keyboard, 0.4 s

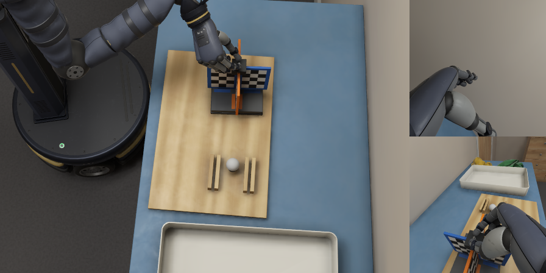R 60 1198 664, 64 77 -4, -6 0 -100, 0, tips 15 35 124, 16 57 125, 6 43 74, -10 40 66, -21 39 59. L 24 1020 1088, 59 -11 -80, -81 -2 -59, 96, tips 15 12 123, 21 -106 124, 4 -106 125, -13 -107 122, -28 -104 102. Camera 1375, -2 93 36, 100 2 0

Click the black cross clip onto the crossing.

R> f12 s1 z2
